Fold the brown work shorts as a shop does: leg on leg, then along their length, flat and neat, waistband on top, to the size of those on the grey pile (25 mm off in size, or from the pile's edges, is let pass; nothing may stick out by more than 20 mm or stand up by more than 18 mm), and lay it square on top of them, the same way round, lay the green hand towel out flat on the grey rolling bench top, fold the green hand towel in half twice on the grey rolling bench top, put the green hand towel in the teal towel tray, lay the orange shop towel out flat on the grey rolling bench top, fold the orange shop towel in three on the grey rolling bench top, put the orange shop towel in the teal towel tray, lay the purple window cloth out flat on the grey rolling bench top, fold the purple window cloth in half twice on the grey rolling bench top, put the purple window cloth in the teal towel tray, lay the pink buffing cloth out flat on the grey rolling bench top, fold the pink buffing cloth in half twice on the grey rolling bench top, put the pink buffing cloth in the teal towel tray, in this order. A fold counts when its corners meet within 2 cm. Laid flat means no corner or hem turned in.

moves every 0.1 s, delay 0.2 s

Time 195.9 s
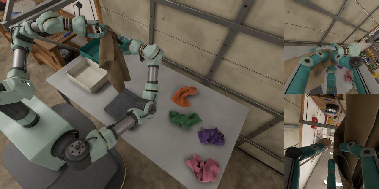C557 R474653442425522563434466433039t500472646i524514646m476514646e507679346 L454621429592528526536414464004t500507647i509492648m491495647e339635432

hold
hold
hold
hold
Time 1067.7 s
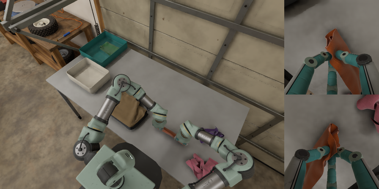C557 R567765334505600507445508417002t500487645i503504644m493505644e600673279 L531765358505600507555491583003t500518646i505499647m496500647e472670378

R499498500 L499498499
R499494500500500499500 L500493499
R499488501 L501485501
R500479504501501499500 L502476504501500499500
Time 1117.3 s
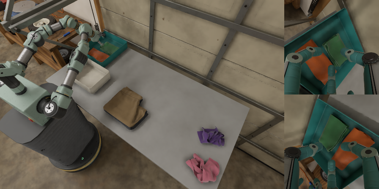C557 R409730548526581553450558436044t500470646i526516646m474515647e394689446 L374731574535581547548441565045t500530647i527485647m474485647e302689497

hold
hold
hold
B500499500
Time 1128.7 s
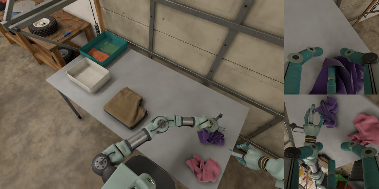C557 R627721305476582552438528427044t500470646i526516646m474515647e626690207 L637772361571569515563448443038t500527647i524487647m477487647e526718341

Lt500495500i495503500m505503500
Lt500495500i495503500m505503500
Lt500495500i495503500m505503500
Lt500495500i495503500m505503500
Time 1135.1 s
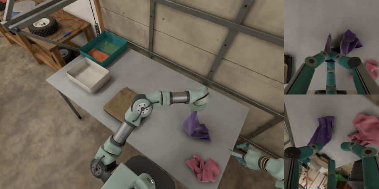C557 R627721305476582552438528427044t500470646i526516646m474515647e626690207 L581714367518595526598485489000t500507648i507500648m493494649e501661340

hold
hold
hold
hold
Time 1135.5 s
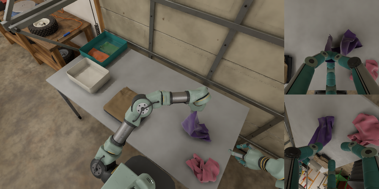C557 R627721305476582552438528427044t500470646i526516646m474515647e626690207 L581714367518595526598485489000t500507648i507500648m493494649e501661340

hold
hold
hold
hold
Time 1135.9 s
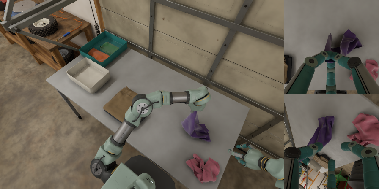C557 R627721305476582552438528427044t500470646i526516646m474515647e626690207 L581714367518595526598485489000t500507648i507500648m493494649e501661340

hold
hold
hold
hold
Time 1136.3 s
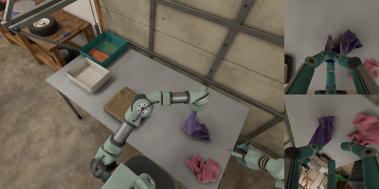C557 R627721305476582552438528427044t500470646i526516646m474515647e626690207 L581714367518595526598485489000t500507648i507500648m493494649e501661340

hold
hold
hold
hold
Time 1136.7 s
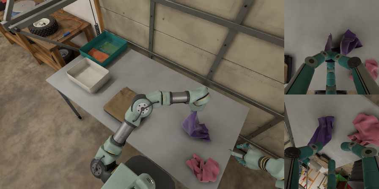C557 R627721305476582552438528427044t500470646i526516646m474515647e626690207 L581714367518595526598485489000t500507648i507500648m493494649e501661340

hold
hold
R498496500e501498502 L498496499e504500499
R498490500e501492502 L498490499e504493499
R498481500e501483502 L499481499e504485499
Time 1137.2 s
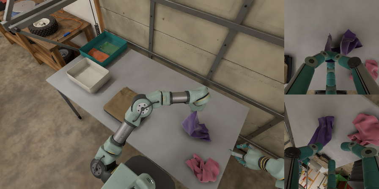C557 R627721305476582552438528427044t500470646i526516646m474515647e626690207 L581714367518595526598485489000t500507648i507500648m493494649e501661340

R498472500e500476503 L498473500e504479499
R498468499e500473503 L498469500e505477498
R498469499e500474503 L498470500e504477498
R498472500e500474503 L498472499e505478499
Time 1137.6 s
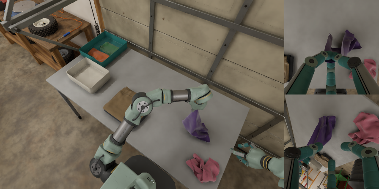C557 R627713305476582552438528427044t500470646i526516646m474515647e626682207 L581707367518595526598485489000t500507648i507500648m493494649e501654339

R499474500e500475503 L498474499e504478500
R499475500e501476502 L498475499e504479500
R499474500e501476502 L498475500e504479500
R498476500e501477502 L498476500e504479501
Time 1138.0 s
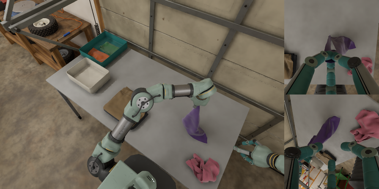C557 R627705305476582552438528427044t500470646i526516646m474515647e626675208 L581698367518595526598485489000t500507648i507500648m493494649e501647339

R498481500e501479501 L498481500e503481503
hold
R498496499
hold
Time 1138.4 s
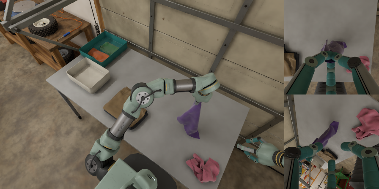C557 R627696305476582552438528427044t500470646i526516646m474515647e626665207 L581689367518595526598485489000t500507648i507500648m493494649e501636340

hold
hold
hold
L497498499
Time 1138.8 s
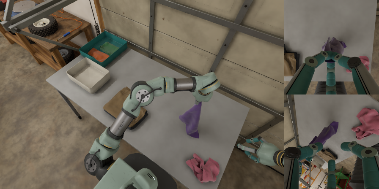C557 R627696305476582552438528427044t500470646i526516646m474515647e626665207 L582689367518595526598485489000t500507648i507500648m493494649e501637340

hold
hold
hold
hold
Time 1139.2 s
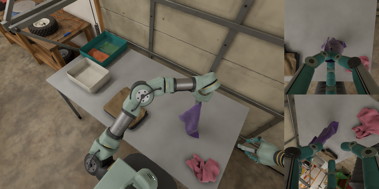C557 R627696305476582552438528427044t500470646i526516646m474515647e626665207 L581689367518595526598485489000t500507648i507500648m493494649e501636340

hold
hold
hold
hold
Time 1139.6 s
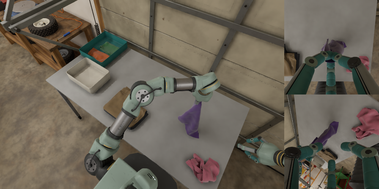C557 R627696305476582552438528427044t500470646i526516646m474515647e626665207 L581689367518595526598485489000t500507648i507500648m493494649e501636340

hold
hold
hold
hold
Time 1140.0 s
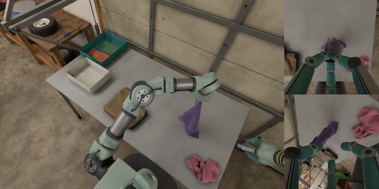C557 R627696305476582552438528427044t500470646i526516646m474515647e626665207 L581689367518595526598485489000t500507648i507500648m493494649e501636340

hold
hold
hold
hold
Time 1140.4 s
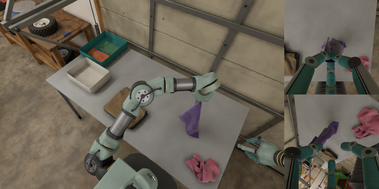C557 R627696305476582552438528427044t500470646i526516646m474515647e626665207 L581689367518595526598485489000t500507648i507500648m493494649e501636340

hold
hold
hold
hold
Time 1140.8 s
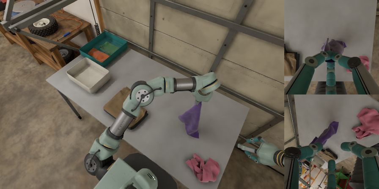C557 R627696305476582552438528427044t500470646i526516646m474515647e626665207 L581689367518595526598485489000t500507648i507500648m493494649e501636340

hold
hold
hold
hold
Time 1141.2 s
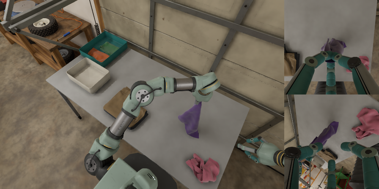C557 R627696305476582552438528427044t500470646i526516646m474515647e626665207 L581689367518595526598485489000t500507648i507500648m493494649e501636340

hold
hold
hold
hold
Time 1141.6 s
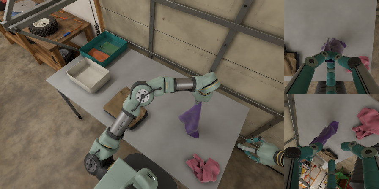C557 R627696305476582552438528427044t500470646i526516646m474515647e626665207 L581689367518595526598485489000t500507648i507500648m493494649e501636340

hold
hold
hold
hold
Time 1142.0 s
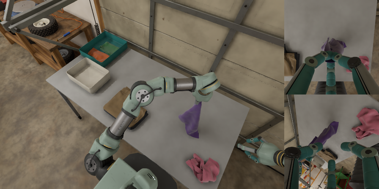C557 R627696305476582552438528427044t500470646i526516646m474515647e626665207 L581689367518595526598485489000t500507648i507500648m493494649e501636340

hold
L497497500500497499500
L495494501499493498500
L494491502498489497500
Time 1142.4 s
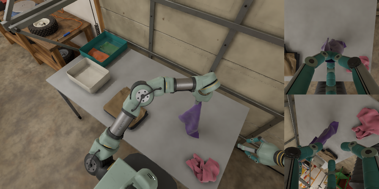C557 R627696305476582552438528427044t500470646i526516646m474515647e626665207 L581689367518595526598485489000t500507648i507500648m493494649e501636340

L492488504497485496500
L491486505496482496500
L490485507496480495500
L491485507496479495500
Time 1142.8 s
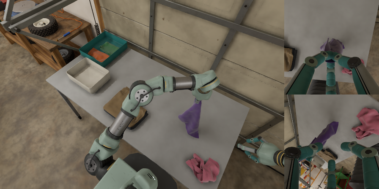C557 R627696305476582552438528427044t500470646i526516646m474515647e626665207 L580686368517595526598480507000t500507648i507500648m493494649e499635340

L492485507496479495500
L492486506495479495500
L492487505495479495500
L492489505496479494500
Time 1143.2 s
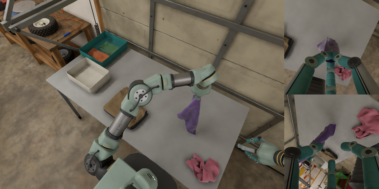C557 R627696305476582552438528427044t500470646i526516646m474515647e626665207 L577681371517595525591475533000t500507648i507500648m493493649e499634339

L492491505496479494500
L492493505496479494500
L492494506495479495500
L493494506495479495500
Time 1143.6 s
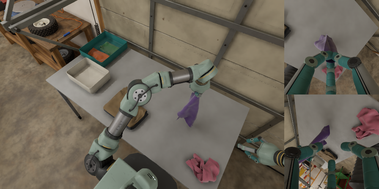C557 R627696305476582552438528427044t500470646i526516646m474515647e626665207 L575678373517596524579472555000t500507648i507500648m493493649e498633339

L494495505495479494500
L494496504496479494500
L493497504496479494500
L493496504496479494500
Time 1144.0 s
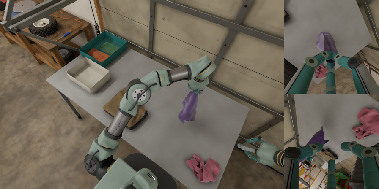C557 R627696305476582552438528427044t500470646i526516646m474515647e626665207 L573676375518596523557471577000t500507648i507500648m493493649e496633340

L493496503495479494500
L493496503495480494500
L493497503495480494500
L494498503495479494500
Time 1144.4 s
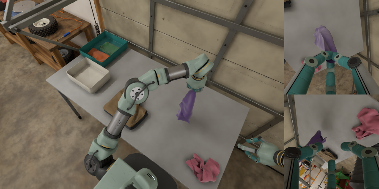C557 R627696305476582552438528427044t500470646i526516646m474515647e626665207 L572675377519596522532473591000t500507648i507501648m494493649e495632340

L494498502495479494500
L494498502495479494500
L494497503496479494500
L494497503496479494500
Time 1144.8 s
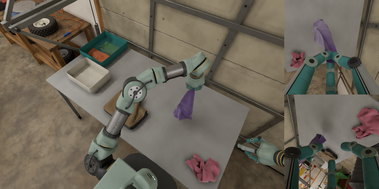C557 R627696305476582552438528427044t500470646i526516646m474515647e626665207 L570674378520596521505477597000t500507648i507501648m494493649e492632342

L494498503496479495500
L495499502495480495500
L495499502494480494500
L495499502494480494500
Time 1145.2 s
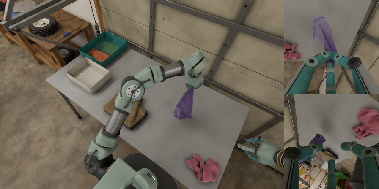C557 R627696305476582552438528427044t500470646i526516646m474515647e626665207 L569674379521595522478483596000t500507648i507501648m494493649e491631342

L495499501494479494500
L495498501494479495500
L495498501493479495500
L495499501493480494500e501501500
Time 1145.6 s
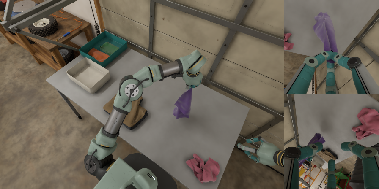C557 R627696305476582552438528427044t500470646i526516646m474515647e626665207 L568674380522595520453493588000t500507648i507501648m494493649e489631343

L495500502493480494500
L495499502494480494500
L495499502494479495500
L495499502494479495500
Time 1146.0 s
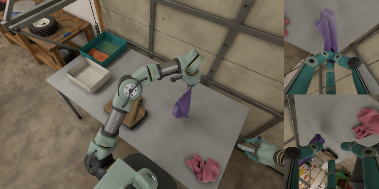C557 R627696305476582552438528427044t500470646i526516646m474515647e626665207 L567674380524595518434502575000t500507648i507501648m494493649e488631343

L495500501493479495500e498504507
L495499501493480494500
L495499501493480494500
L495499501494480494500
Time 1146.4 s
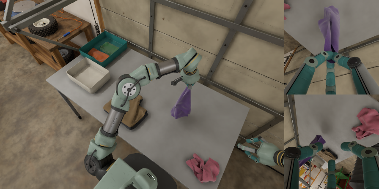C557 R627696304476582552438528427044t500470646i526516646m474515647e626665207 L566674381526595517417513554000t500507648i507501648m494493649e487631344

L495499501494480495500
L496499501494481495500
L496499501495483496500
L497499501496486496500
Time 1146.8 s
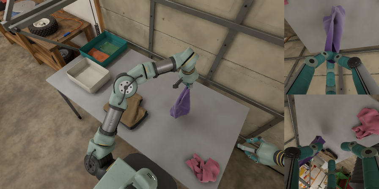C557 R627696305476582552438528427044t500470646i526516646m474515647e626665207 L565674382528595516407523528000t500507648i507501648m494493649e483630346

L497499500497490497500
L497499500498494498500
hold
hold
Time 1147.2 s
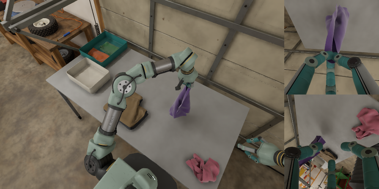C557 R627696305476582552438528427044t500470646i526516646m474515647e626665207 L565674382530594516405528513000t500507648i507501648m494493649e482630346

hold
hold
hold
hold
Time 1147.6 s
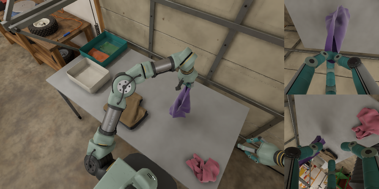C557 R627696305476582552438528427044t500470646i526516646m474515647e626665207 L565674382530594516405528512000t500507648i507501648m494493649e482630346

hold
hold
hold
hold
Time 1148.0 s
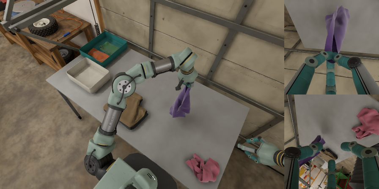C557 R627696305476582552438528427044t500470646i526516646m474515647e626665207 L565674382530594516405528512000t500507648i507501648m494493649e482630346

hold
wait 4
R493501504501501499500
R486504510502502499500
R477509517503504498500
